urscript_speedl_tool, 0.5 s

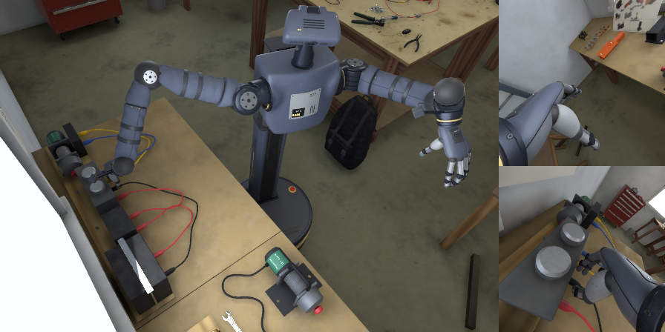R -469 1158 802, -8 100 -5, -61 0 79, 30, tips 15 24 124, 24 69 126, 6 69 126, -10 41 65, -22 40 59. L 577 788 625, 0 100 0, -36 0 93, 96, tips 15 12 123, 21 -106 124, 4 -106 125, -13 -107 122, -28 -104 102. Base. Camera 1248, 4 79 61, 100 -5 0

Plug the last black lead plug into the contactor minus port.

speedl(in_tool([-0.053, 0.000, -0.105, 0.00, 0.00, 0.00]), a=5) # right
rq_move(175) # right
set_thumb([0.000, 0.000, 0.000]) # right
set_index([0.000, 0.000, 0.000]) # right
set_middle([0.000, 0.000, 0.000]) # right
set_ring([0.000, -0.002, 0.002]) # right
set_little([0.002, -0.002, 0.001]) # right
speedl(in_tool([0.000, 0.000, 0.000, 0.00, 0.00, 0.00]), a=5) # left
rq_move(0) # left
set_thumb([0.000, 0.000, 0.000]) # left
set_index([0.000, 0.000, 0.000]) # left
set_middle([0.000, 0.000, 0.000]) # left
set_ring([0.000, 0.000, 0.000]) # left
set_little([0.000, 0.000, 0.000]) # left
set_base([0.000, 0.000, 0.000])
